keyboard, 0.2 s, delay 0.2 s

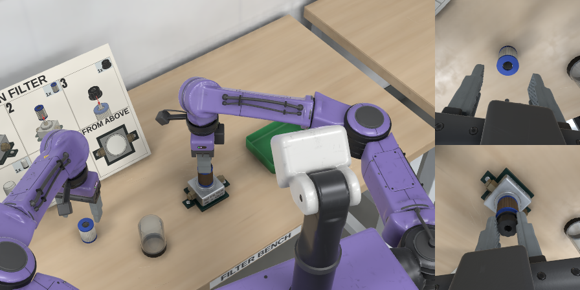R -49 1181 984, 1 100 0, -2 0 -100, 26. L -317 1203 864, 0 100 0, 98 0 -19, 62. Base. Camera 1300, -1 75 66, 100 2 0

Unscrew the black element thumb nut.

R> z14
